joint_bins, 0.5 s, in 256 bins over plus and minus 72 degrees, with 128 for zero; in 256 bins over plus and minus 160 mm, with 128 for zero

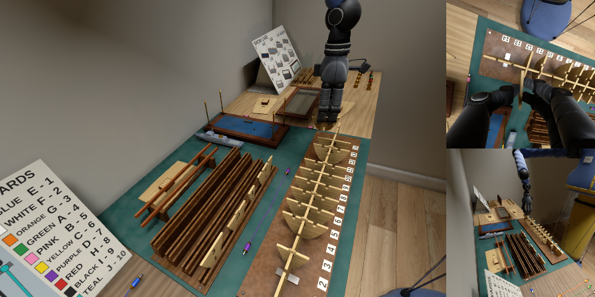R joints 85 61 -116 126 -61 -17 58, 518 -310 151, 0 11 -99, -4 99 11, 0, tips 0 -11 175, 15 11 177, -15 11 177. Torso joints 876. Base. Camera 571 337 509, 34 -73 -59, -93 -34 -12

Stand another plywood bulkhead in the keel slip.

127 142 125 133 131 122 140 0 128 128 128 128 128 128 128 128 128 127 128 128 128
